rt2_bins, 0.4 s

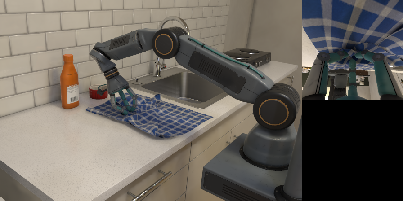R 608 43 934, -47 -15 -87, -14 -96 25, 17, tips 0 -19 144, 13 7 142, -14 8 142. Camera -139 882 1412, 56 -74 -36, -78 -62 5

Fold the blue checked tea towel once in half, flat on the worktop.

0 129 129 128 128 128 128 196 128 124 130 135 132 131 123 131 130
